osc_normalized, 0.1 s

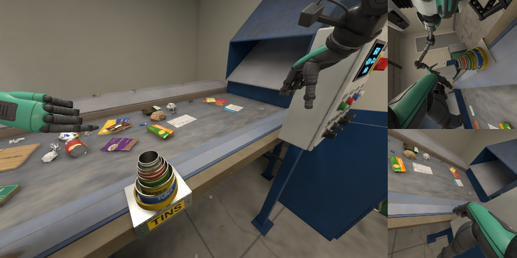R 536 -263 390, 0 0 -100, 100 0 0, 96, tips 15 -12 123, 21 106 124, 4 106 125, -13 107 122, -28 104 102. L 431 317 343, 80 -30 -52, 35 94 -1, 45, tips 15 -5 124, 15 -87 125, 6 -43 74, -10 -40 66, -22 -40 59. Base. Camera 145 6 502, 87 6 -50, 6 -100 -1

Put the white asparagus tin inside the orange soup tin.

[0.000, 0.000, 0.000, 0.000, 0.000, 0.000, -1.00, 0.000, 0.000, 0.000, 0.000, 0.000, 0.000, 0.000, 0.000, 0.000, 0.000, 0.000, 0.000, 0.000, 0.000, 0.000, 0.008, 0.053, -0.045, -0.002, -0.005, 0.089, 0.06, 0.000, 0.000, 0.000, 0.000, 0.000, 0.000, 0.000, 0.000, 0.000, 0.000, 0.000, 0.000, 0.000, 0.000, 0.000, 0.000, 0.000, 0.000]
